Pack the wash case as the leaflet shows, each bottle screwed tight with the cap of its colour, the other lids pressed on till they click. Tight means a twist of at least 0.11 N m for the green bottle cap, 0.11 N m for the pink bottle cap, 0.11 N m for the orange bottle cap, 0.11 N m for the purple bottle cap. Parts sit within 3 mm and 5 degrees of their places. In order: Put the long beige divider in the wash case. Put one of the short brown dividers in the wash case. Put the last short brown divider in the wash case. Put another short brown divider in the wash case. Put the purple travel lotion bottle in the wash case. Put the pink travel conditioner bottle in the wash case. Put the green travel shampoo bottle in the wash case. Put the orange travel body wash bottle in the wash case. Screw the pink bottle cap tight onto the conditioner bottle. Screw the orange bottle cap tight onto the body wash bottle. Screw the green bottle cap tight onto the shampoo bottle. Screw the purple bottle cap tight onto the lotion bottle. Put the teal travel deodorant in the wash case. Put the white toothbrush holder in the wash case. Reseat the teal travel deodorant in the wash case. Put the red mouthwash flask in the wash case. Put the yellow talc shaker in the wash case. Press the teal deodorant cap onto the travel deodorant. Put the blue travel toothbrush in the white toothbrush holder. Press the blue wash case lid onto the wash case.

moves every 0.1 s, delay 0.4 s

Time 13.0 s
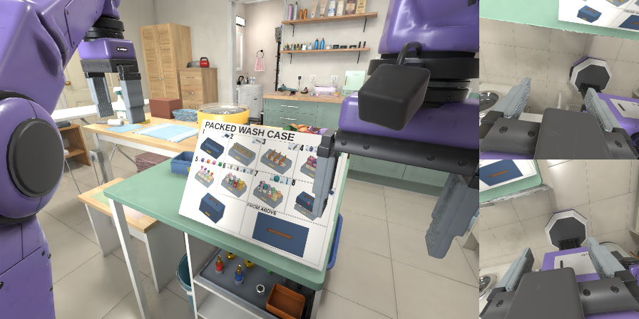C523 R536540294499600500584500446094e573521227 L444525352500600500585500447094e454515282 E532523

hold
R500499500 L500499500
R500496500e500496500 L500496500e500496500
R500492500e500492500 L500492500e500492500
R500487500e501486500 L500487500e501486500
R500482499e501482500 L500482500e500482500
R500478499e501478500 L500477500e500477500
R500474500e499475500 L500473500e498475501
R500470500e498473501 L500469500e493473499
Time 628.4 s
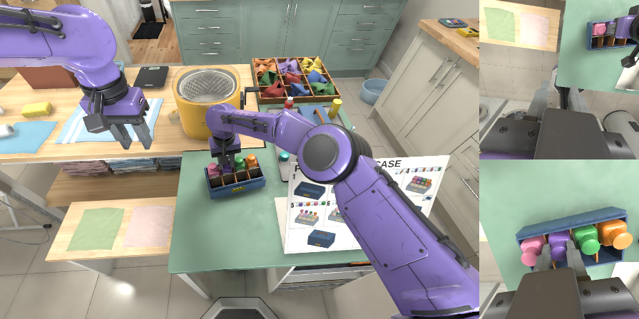C552 R490655363500600500598500520027e540568303 L445590329500600500600500500035e422506254 E500552

R499502500500517500500
R499502500500514500500
R500502500500510500500
R500502500500508501500
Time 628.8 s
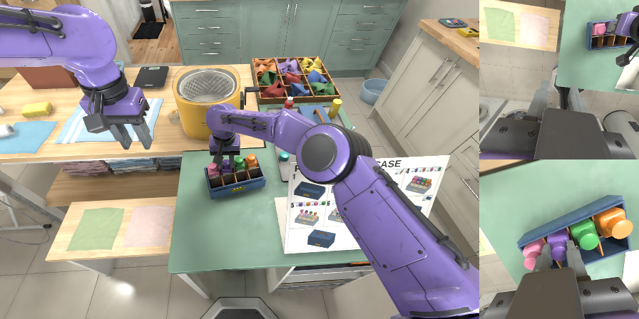C552 R490655363500600500600500500027e539567303 L445590329500600500600500500035e422506254 E500552

R500500500500499500500
hold
hold
hold
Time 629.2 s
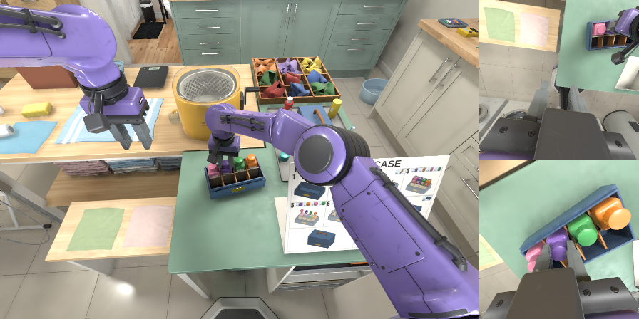C552 R490655362500600500599500484027e538567302 L445590329500600500600500500035e422506254 E500552

hold
R500500500500499500500
R500500500500498500500
R500500500500496500500
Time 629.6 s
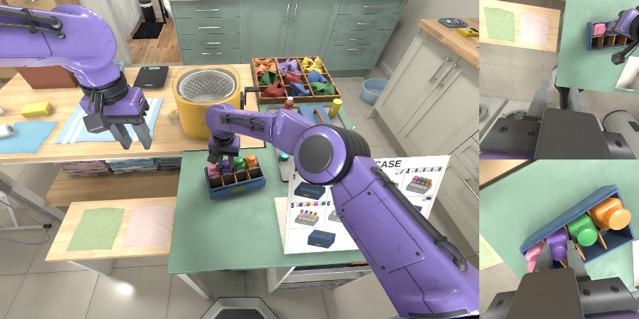C552 R490655362500600500599499486027e538567302 L445590329500600500600500500035e422506254 E500552

R500500500500494500500
R500500500500493500500
R500500501500492500500
R500500501500492500500
R500500500500492500500
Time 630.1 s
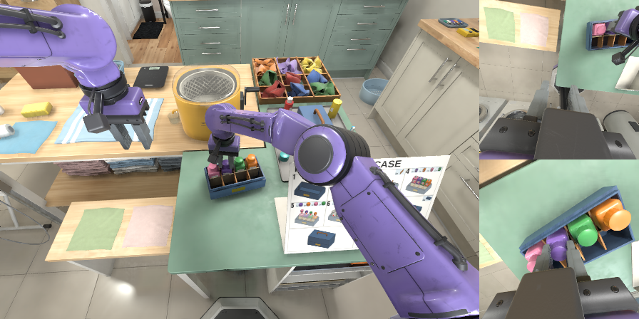C552 R490655362501600500599499488027e538567302 L445590329500600500600500500035e422506254 E500552

R500500500500492500500
R499500500500492500500
R499500500500493500500
R499500499500493500500
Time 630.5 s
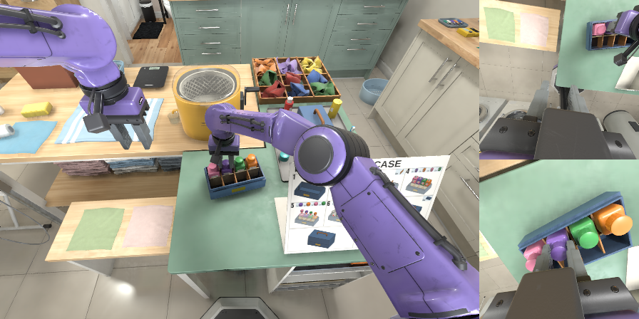C552 R490655363501600500600499497027e538567302 L445590329500600500600500500035e422506254 E500552

R500500499500494500500
hold
R500500500500498500500
R500500500
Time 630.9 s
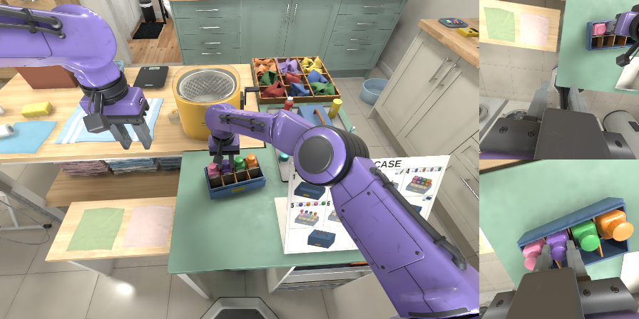C552 R490655363501600500600499507027e538568302 L445590329500600500600500500035e422506254 E500552

hold
hold
R500500500500500501515
R500500500500500501507
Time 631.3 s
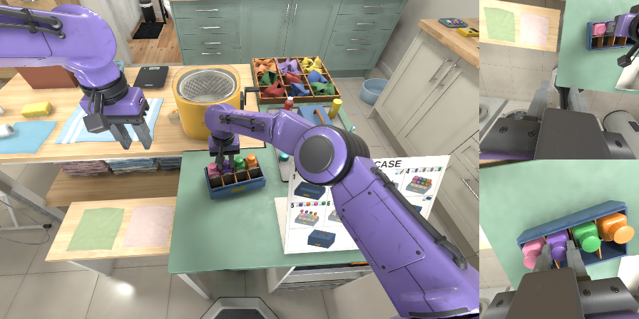C552 R490655362501600500599499512027e538568302 L445590329500600500600500500035e422506254 E500552

hold
hold
hold
hold
R500497500 L500497500
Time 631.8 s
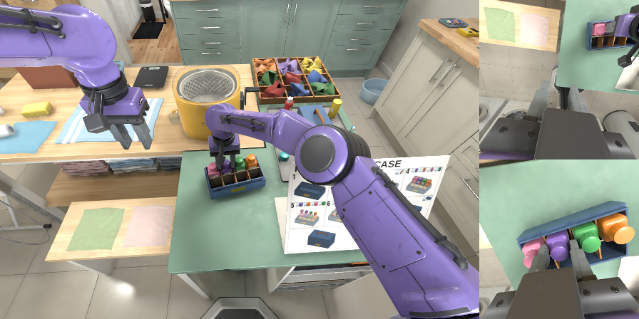C552 R490655362500600500599500512034e539568302 L445590329500600500600500500035e422506254 E500552

R500491500e500492500 L500491500e500491500
R500482500e500483500 L500482500e500482500
R500475499e500476500 L500475500e500475500
R500475499e500476500 L500475499e500474501
R500480499e500481500 L500480499e500479501
hold
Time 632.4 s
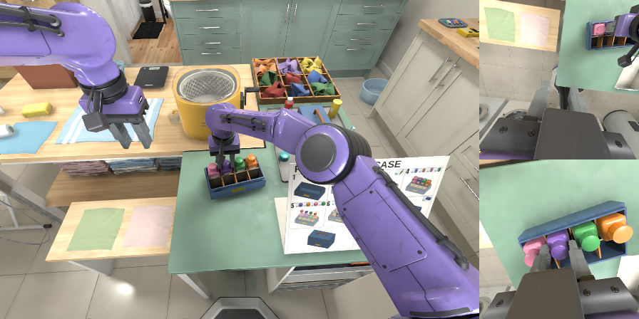C552 R490654362500600500599500512034e539568302 L445590329501600500600499500035e422506253 E500552

hold
hold
hold
hold
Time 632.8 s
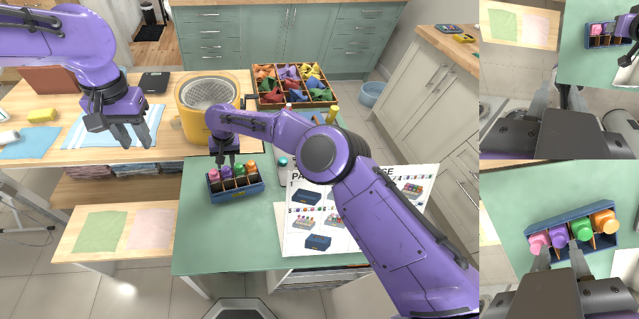C552 R490655362500600500599500512034e539568303 L445590329500600500600500500035e422506254 E500552

hold
R502499500
Le493502501 B500500502
R503500500 L499500499 B500500504
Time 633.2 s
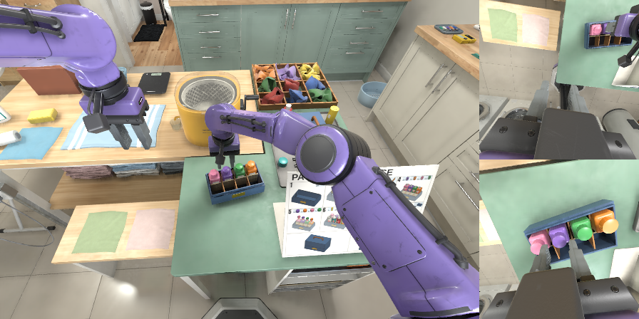C552 R490655362500600500599500512034e539568302 L445590329500600500600500500035e422506254 E500552

R503500500 L497500498500499500500e487504500 B500500507
R504500500500501499500 L495500497e486504500 B500500509
R506500500 L495500497500499500500e485505500 B500500511
R509500501500502500500 L495500498500499500500e487505500 B500500512
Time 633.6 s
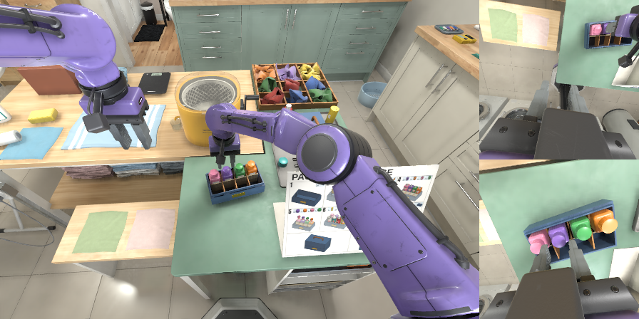C552 R490655362500600500599500512034e539567302 L445590329500600500600500500035e421506254 E500552

R512500501500502500500 L496500498e489504499 B500500514
R515499501500503500500 L497500498500499500500e489504499 B500500516
R516500500500503500500 L497500498500499500500e490504499 B500500517
R518499501500504500500 L496500498e490504499 B500500518
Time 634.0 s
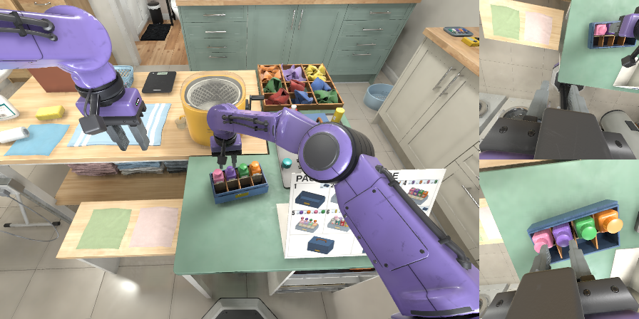C552 R492655362501600500599499511034e540567303 L444591328500600500600500501035e417507254 E500552

R520500500500504500500 L496500498500499500500e491504499 B500500520
R522500500500504500500 L497499498e491503499 B500500521
R523500499500504500500 L497499498500499500500e492503499 B500500522
R525499499500505500500 Le494503500 B500500523
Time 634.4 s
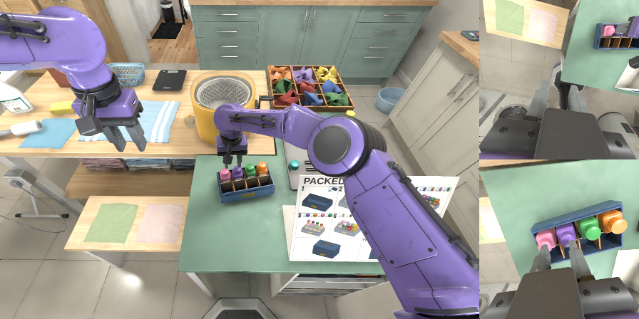C552 R497655363500600500600499508034e544564303 L442591327501600500600499502035e413509254 E500552

R527500499499505500500 L498500498500499500500 B500500524
R528499499500506500500 B500500524
R529500498500506500500 Le496502500 B500500524
R529499498500506500500 L499500499 B500500524
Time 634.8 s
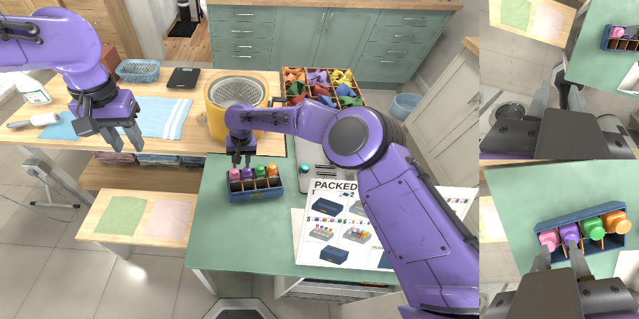C552 R504655363500600500600500503034e549560304 L441590327501600500600499504035e410510254 E500552

R530500497499506500500 B500500525
R530500496499506500500 B500500525
R530500495500506500500 B500500524
R530500495500506500500 B500500524
